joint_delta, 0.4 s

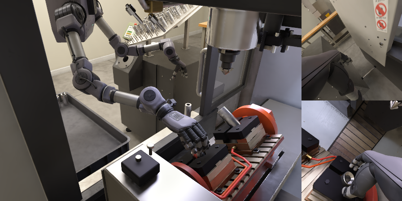R joints 19 46 59 -10 -30 59, 552 -772 249, 36 -39 -85, 57 -62 53, 60, tips 15 9 124, 24 84 126, 5 84 125, -14 84 122, -36 87 109. L joints 31 -11 71 155 77 -142, 628 90 114, -7 -12 -99, -83 -54 13, 96, tips 15 12 123, 26 -105 124, 5 -106 125, -16 -106 122, -40 -102 103. Torso joints 607. Base. Camera 392 -1325 751, 2 86 -50, 100 -3 -1

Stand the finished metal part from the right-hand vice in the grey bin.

R526485451474531502493t500504500i500499500m500499500r500496500l502493500 L500500500501500500500 B500500500
